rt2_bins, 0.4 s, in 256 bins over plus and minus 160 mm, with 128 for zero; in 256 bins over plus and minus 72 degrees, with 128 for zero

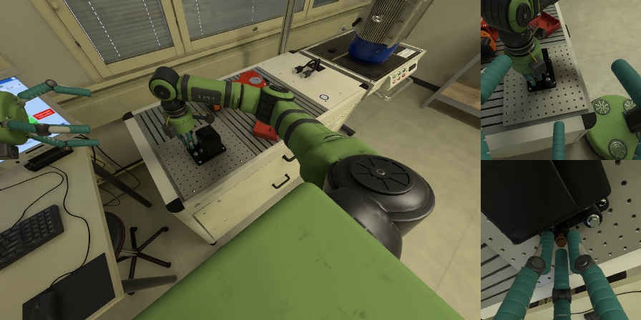R 526 -122 66, 0 0 -100, -100 -2 0, 17. L 465 43 305, -17 -89 -43, -92 -2 39, 102. Camera 107 -43 521, 45 -34 -83, -60 -80 0

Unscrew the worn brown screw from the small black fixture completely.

0 128 128 128 128 128 205 255 128 128 128 128 128 128 0
